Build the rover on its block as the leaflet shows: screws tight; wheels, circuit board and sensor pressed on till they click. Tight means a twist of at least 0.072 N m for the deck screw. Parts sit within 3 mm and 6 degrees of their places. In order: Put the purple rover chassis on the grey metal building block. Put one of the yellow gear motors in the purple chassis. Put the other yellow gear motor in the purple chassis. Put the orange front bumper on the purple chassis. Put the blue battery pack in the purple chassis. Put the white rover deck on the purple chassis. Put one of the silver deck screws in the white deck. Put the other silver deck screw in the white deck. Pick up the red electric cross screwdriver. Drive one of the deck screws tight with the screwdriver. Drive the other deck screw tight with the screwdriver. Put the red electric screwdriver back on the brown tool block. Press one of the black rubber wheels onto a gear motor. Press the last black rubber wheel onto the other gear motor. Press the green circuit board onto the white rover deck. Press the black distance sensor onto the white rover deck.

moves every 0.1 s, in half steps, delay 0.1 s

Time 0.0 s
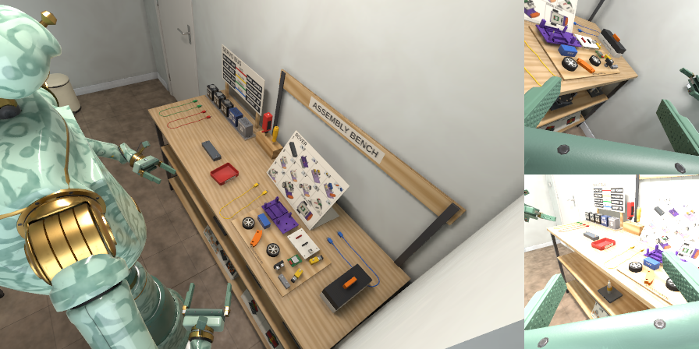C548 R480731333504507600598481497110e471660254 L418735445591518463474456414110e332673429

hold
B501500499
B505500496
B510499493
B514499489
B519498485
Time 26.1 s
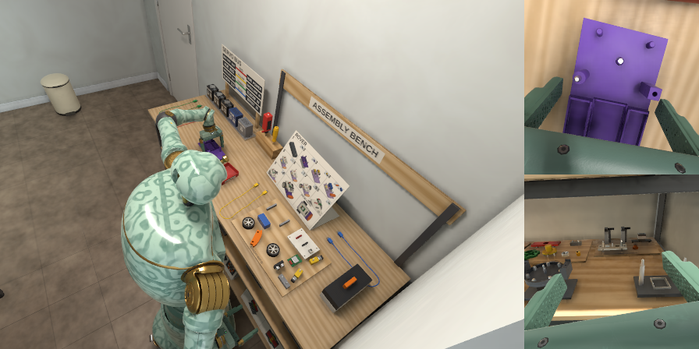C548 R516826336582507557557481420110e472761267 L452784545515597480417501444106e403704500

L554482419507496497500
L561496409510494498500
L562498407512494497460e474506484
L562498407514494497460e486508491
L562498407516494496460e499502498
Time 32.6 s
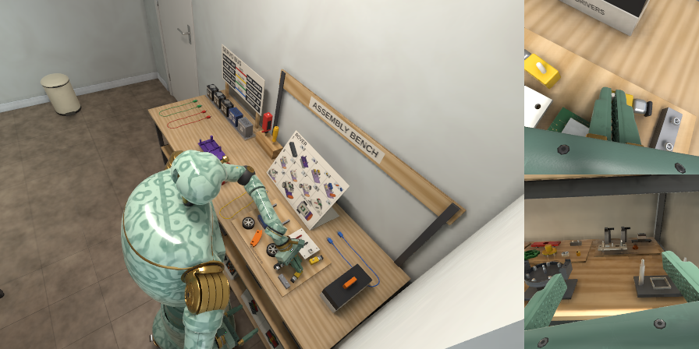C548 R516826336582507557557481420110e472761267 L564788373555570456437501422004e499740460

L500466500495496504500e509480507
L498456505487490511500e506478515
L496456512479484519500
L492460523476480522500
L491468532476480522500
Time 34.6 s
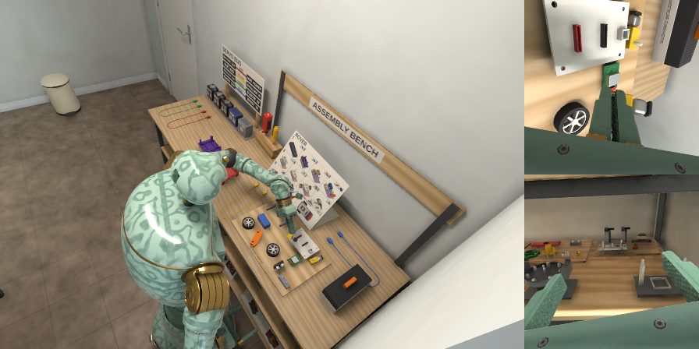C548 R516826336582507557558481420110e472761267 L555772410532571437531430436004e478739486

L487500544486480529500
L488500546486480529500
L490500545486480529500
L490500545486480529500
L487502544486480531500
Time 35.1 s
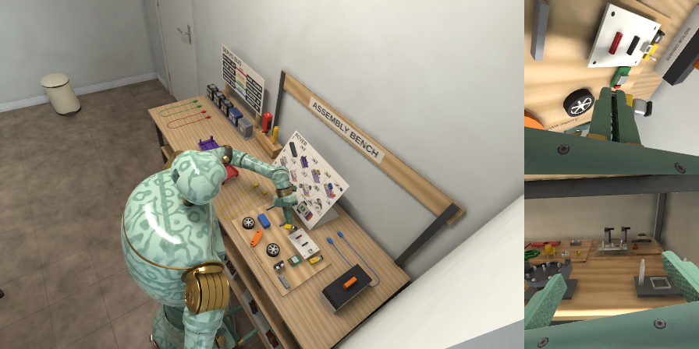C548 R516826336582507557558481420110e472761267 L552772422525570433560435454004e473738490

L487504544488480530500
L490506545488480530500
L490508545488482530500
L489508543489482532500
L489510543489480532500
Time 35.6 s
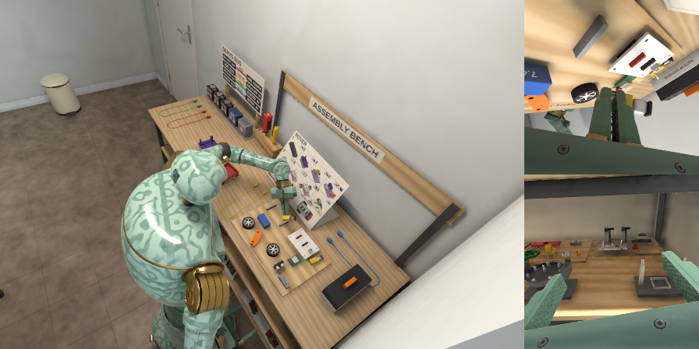C548 R516826336582507557557481420110e472761267 L549774434517569429584452473004e470736493

L489514543491480532500
L488520539491482532500
L489524537492482533500
L491530532492482533500
L492534529494482533500
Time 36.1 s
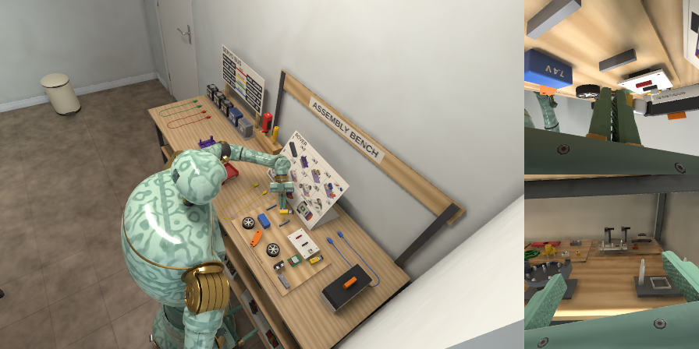C548 R516826336582507557557481420110e472761267 L546780445509566426597479493004e469736493

L492538524494482533500
L494538522495482532500
L495536515496488523500
L497530510498494512500
L498518505500498504500
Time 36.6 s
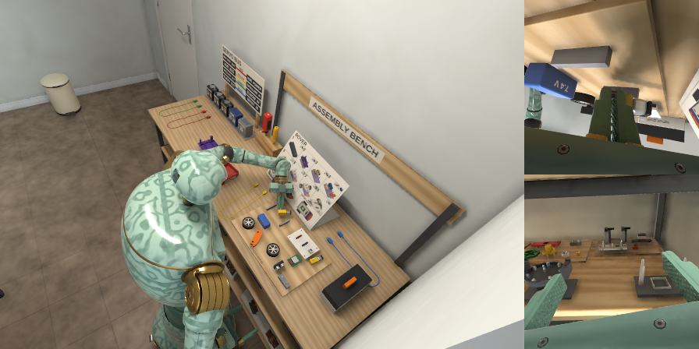C548 R516826336582507557557481420110e472761267 L545789450503564424600502506004e472738490

hold
L500500500
L500500500
hold
L500504500502498499500
L500508500501496497500
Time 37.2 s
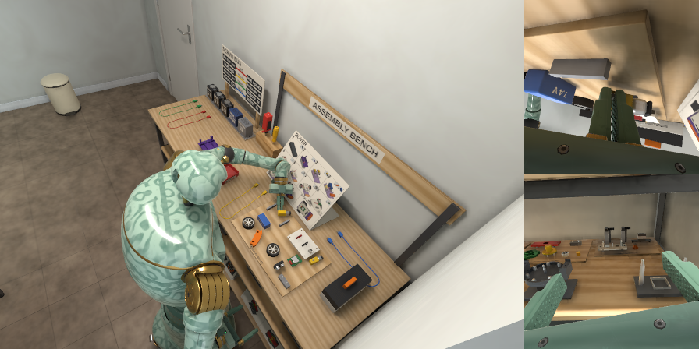C548 R516826336582507557557481420110e472761267 L545791450503565424600502506004e473738490

L500510500501498497500
L500510500
L500510500
L500508500
L500498500
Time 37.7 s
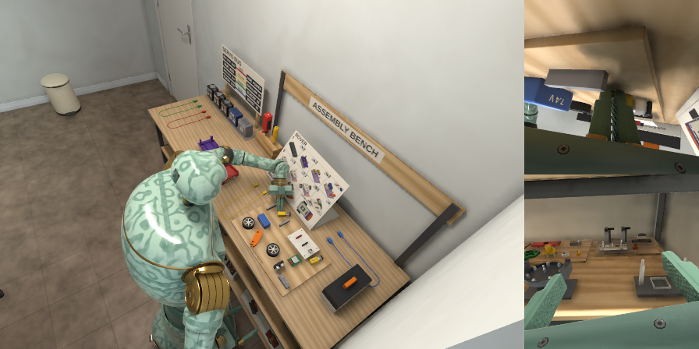C548 R516826336582507557557481420110e472761267 L545793450505565424600501507004e472739489

hold
hold
L498500501
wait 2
L500500500500500500512
hold
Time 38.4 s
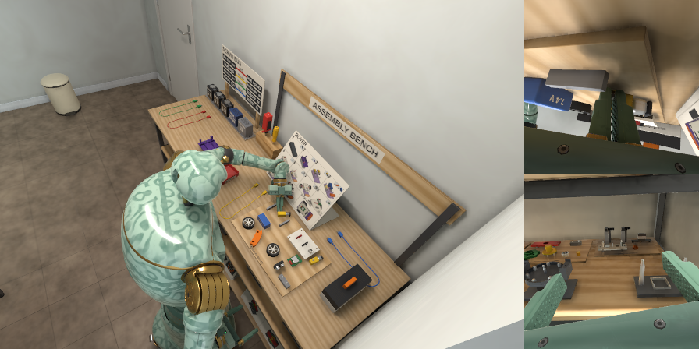C548 R516826336582507557557481420110e472761267 L545793450505565424600501507006e472739490

hold
L500498500509500501500
L500498500520500501500
L499498503529500502500
L499500503533500502500
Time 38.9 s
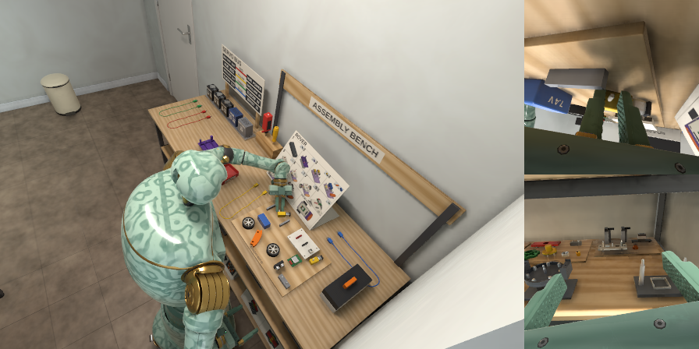C548 R516826336582507557557481420110e472761267 L545793450504572431600501507016e472737491

L499500503536500503500
L499500503537500502500
L500500500537500502500
L498502501536500503500
L498502501536502503500
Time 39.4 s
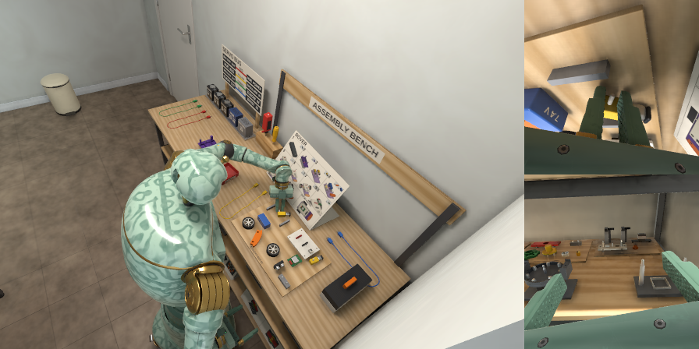C548 R516826336582507557557481420110e472761267 L545793451503591458600500508016e474732493

L500502500536502503500
L500502500536500503500
L500500500535500501500
L498500501533500502500
L499500503527500502500
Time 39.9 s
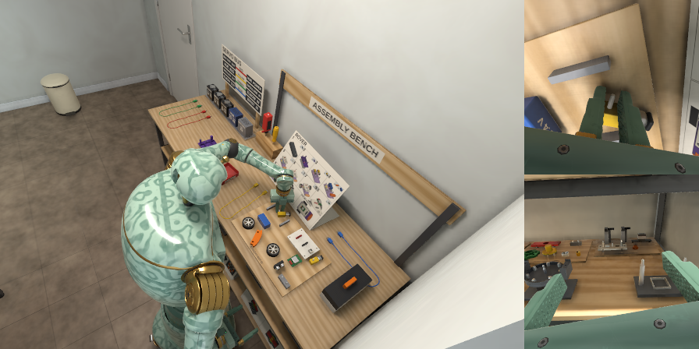C548 R516826336582507557557481420110e472761267 L545794451501599489600499508016e481727490

L500500500518500502500
hold
hold
L500500500500502500484
hold
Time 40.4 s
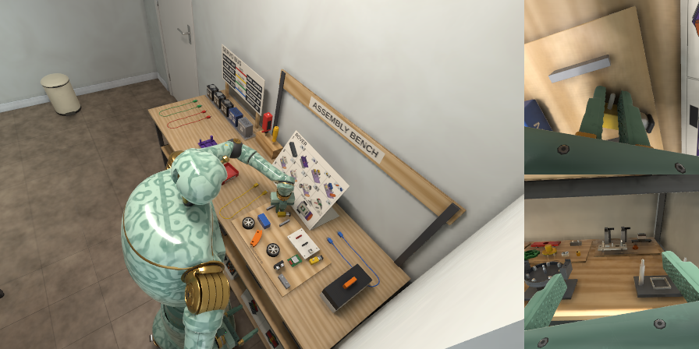C548 R516826336582507557557481420110e472761267 L545794451500600500600500507016e484726489

L500498500500500500500
hold
hold
L498500501
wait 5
L499500498
hold
hold
L499480498
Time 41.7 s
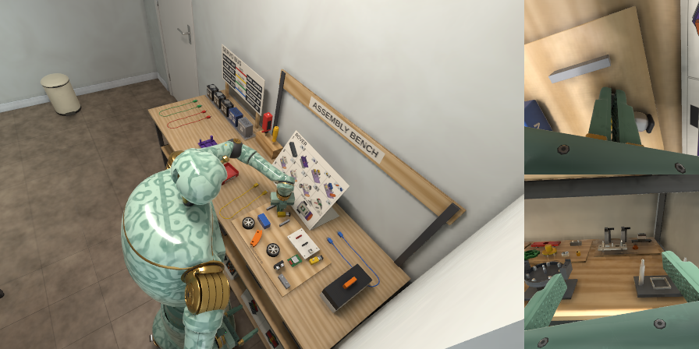C548 R516826336582507557557481420110e472761267 L545794451501600500600499507004e484726489

L500458500
L504434511499504498500
L508420527501510497500
L515422554502514495500
L520434578503518492500
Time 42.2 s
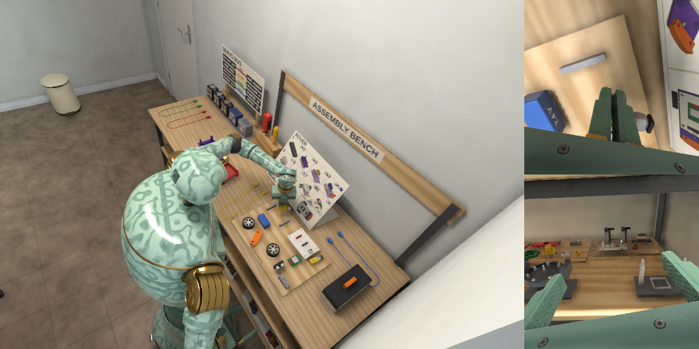C548 R516826336582507557557481420110e472761267 L546779455502600501600498502004e482717493

L518442594505518490500
L511446599508518486500
L501450601510516487500
L491454602512516487500
L483460604513518489500
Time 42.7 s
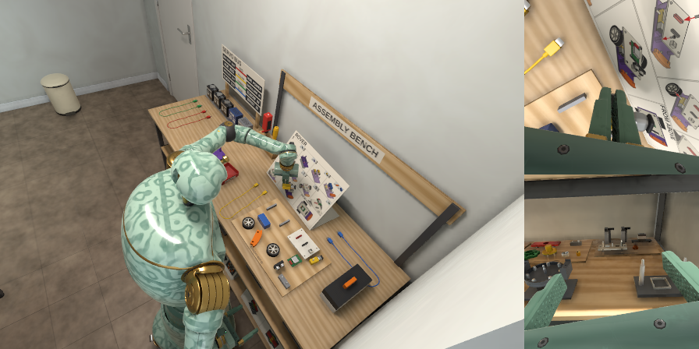C548 R516826336582507557557481420110e472761267 L549765481513599506598488485004e471708501

L475466605513518490500
L466472604517516493500
L459476602517516495500
L452480601516516498500
L446484598515516500500
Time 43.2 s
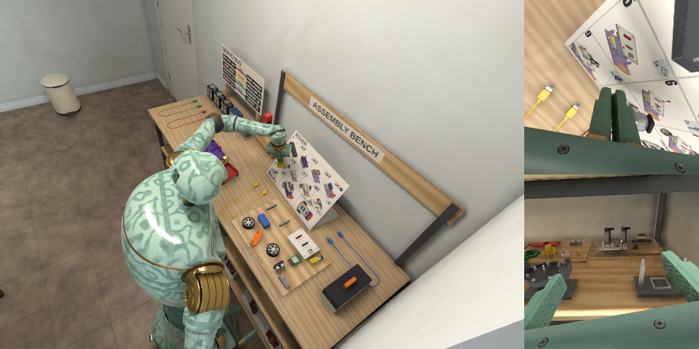C548 R516826336582507557558481420110e472761267 L541757508521596516593485468004e455704507

L440490594514516503500
L435494592513514506500
L432496589509514507500
L429498588508516510500
L426502585506516510500
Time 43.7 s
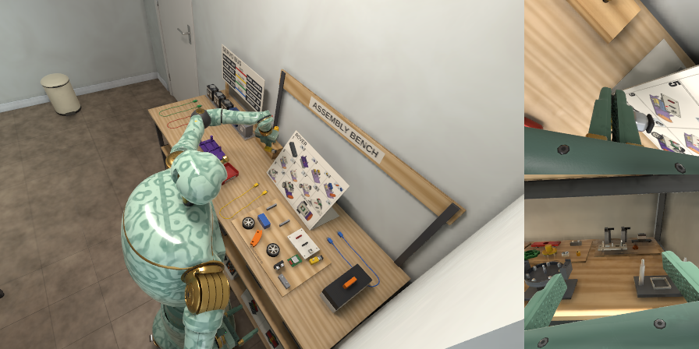C548 R516826336582507557558481420110e472761267 L524755534520595523588493453004e441703508

L423504584503516512500
L422506580501516514500
L420506575500516515500
L416510572495516515500
L412514567492516514500
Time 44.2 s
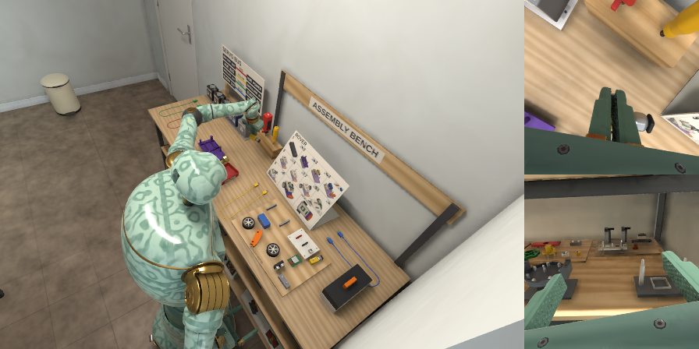C548 R516826336582507557558481420110e472761267 L504757555512597522580504440004e433702508

L407520558490516513500
L405524548490518513500
L401530533487518511500
L400536518487518510500
L398544504488518507500
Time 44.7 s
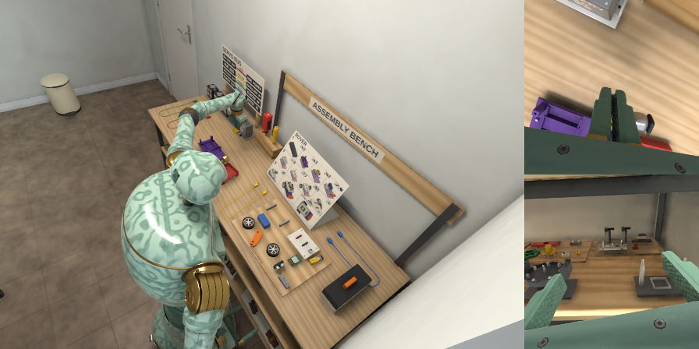C548 R516826336582507557558481420110e472761267 L478764568503599510569505428004e429703508

L401548494487518505500
L413552491488516503500
L428556492492514501500
L453550495496510501500
L478536498
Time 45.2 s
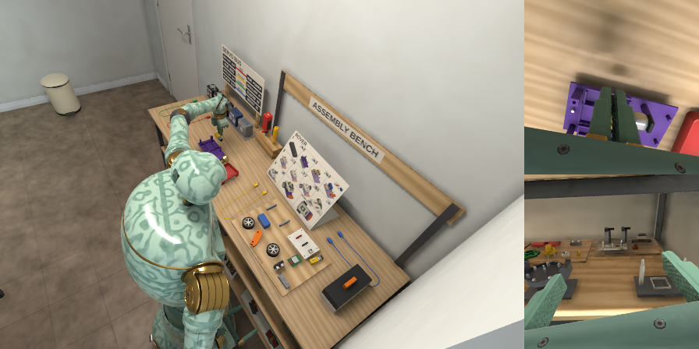C548 R516826336582507557558481420110e472761267 L456778567500600500557500418004e420704506

L494520500
hold
hold
hold
hold
hold
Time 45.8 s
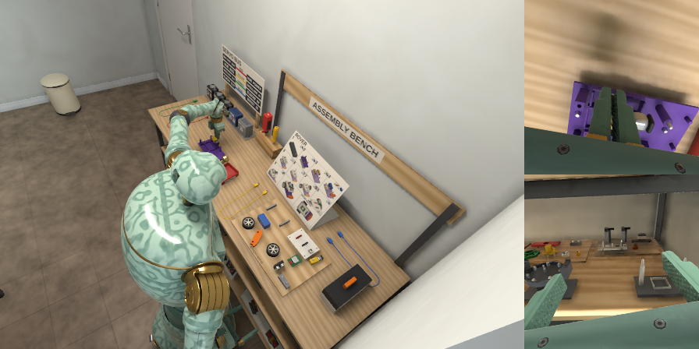C548 R516826336582507557557481420110e472761267 L454782567500600499557500418004e421705506

L502498499
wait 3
L498500501500502500500
L497504503
L495506504
L495508504
L495508504
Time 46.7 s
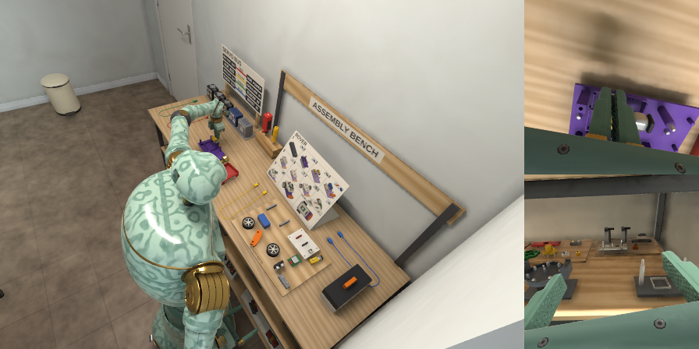C548 R516826336582507557557481420110e472761267 L454783568500600499556499417004e422706507

L497510503
L498510501
L498510501503502501500
L498510501
L500510500500500500500
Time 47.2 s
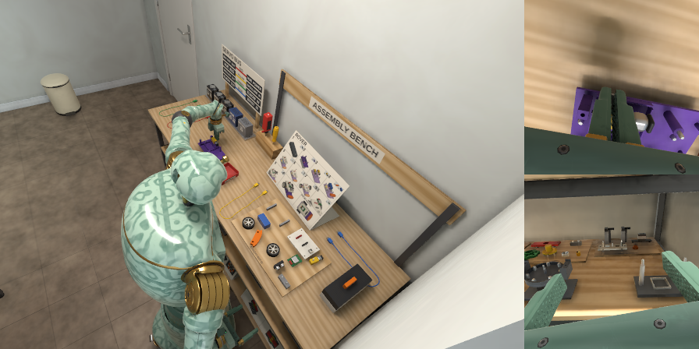C548 R516826336582507557557481420110e472761267 L453786568500600500555500417004e423707507

L500510500
L500510500
L500510500
L500510500
L500508500
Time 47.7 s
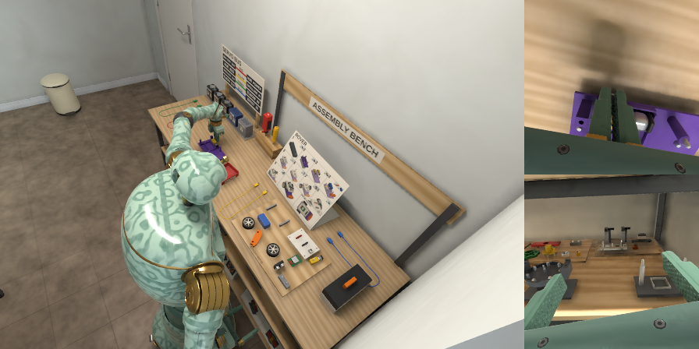C548 R516826336582507557557481420110e472761267 L453789569500600500555500417004e425708507

hold
L500500500
hold
hold
hold
hold
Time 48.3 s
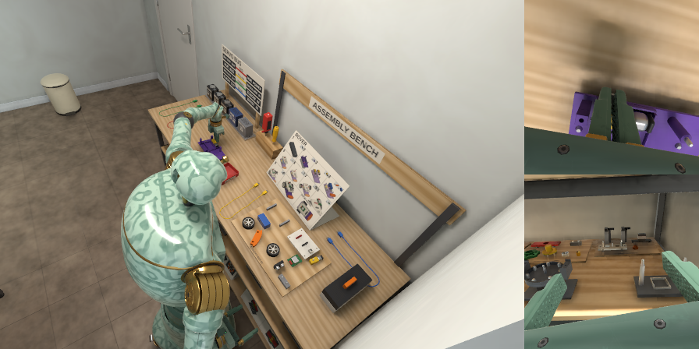C548 R516826336582507557557481420110e472761267 L453789569500600500556500417004e425708507

hold
L500500500500500500511
hold
hold
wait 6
L499502498
